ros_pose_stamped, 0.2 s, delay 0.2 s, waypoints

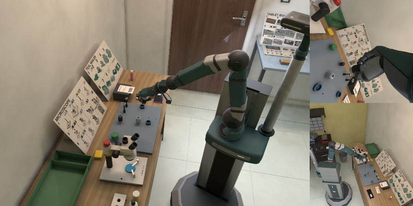R 137 -499 295, -28 -36 -89, 59 -80 14, 22, tips 15 27 124, 23 65 125, 6 64 125. Base. Camera 1155 126 1321, -66 -36 -66, -51 86 4
pose: {position: {x: 0.1372, y: -0.4988, z: 0.2949}, orientation: {x: 0.928, y: 0.290, z: -0.194, w: 0.134}}
gripper: {position: 0.0224}
thumb: {thumb_x: 0.0150, thumb_y: 0.0272, thumb_z: 0.1242}
index: {index_x: 0.0234, index_y: 0.0648, index_z: 0.1253}
middle: {middle_x: 0.0058, middle_y: 0.0645, middle_z: 0.1252}
base: {forward: 0.0000, left: 0.0000, turn_left: 0.000}

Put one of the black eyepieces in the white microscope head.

pose: {position: {x: 0.1966, y: -0.4746, z: 0.3263}, orientation: {x: 0.906, y: 0.352, z: -0.190, w: 0.141}}
gripper: {position: 0.0076}
thumb: {thumb_x: 0.0158, thumb_y: 0.0452, thumb_z: 0.1192}
index: {index_x: 0.0226, index_y: 0.0566, index_z: 0.1228}
middle: {middle_x: 0.0064, middle_y: 0.0567, middle_z: 0.1218}
